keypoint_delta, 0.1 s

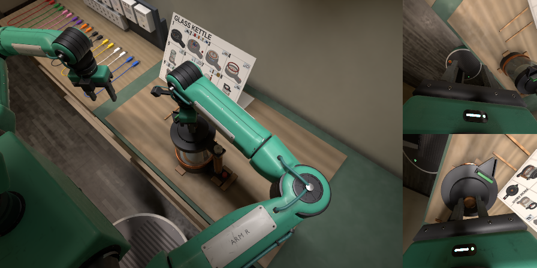R -68 687 444, 0 100 0, 5 0 100, 29. L -358 643 534, 1 100 0, 100 -1 -9, 59. Base. Camera 916, -5 86 51, 100 6 0

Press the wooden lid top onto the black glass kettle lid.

R500504500500500506499500494 L500500500 B500500500
